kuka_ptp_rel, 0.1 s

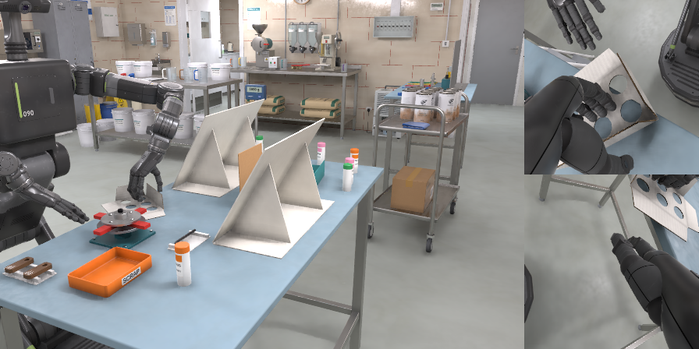R joints 35 64 -72 135 -142 53 -156, 272 -158 832, -6 -7 -100, 64 77 -9, 30, tips 55 104 74, 27 143 97, 4 154 102, -17 142 101, -40 124 84. L joints 77 33 -91 87 104 -69 -65, 438 92 888, 7 16 -98, 40 90 17, 60, tips 15 -9 125, 21 -84 126, 4 -84 125, -12 -84 122, -28 -87 110. Torso joints 333. Base. Camera 1470 -910 1380, -49 82 -30, 86 52 -1

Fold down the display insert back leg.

R: PTP_REL {A1 0.48, A2 -1.13, A3 -0.07, A4 -0.74, A5 0.36, A6 0.48, A7 -0.34}
R: GRIP(29.4)
L: PTP_REL {A1 -0.20, A2 0.10, A3 0.16, A4 -0.14, A5 0.23, A6 0.07, A7 -0.36}
L: GRIP(59.5)
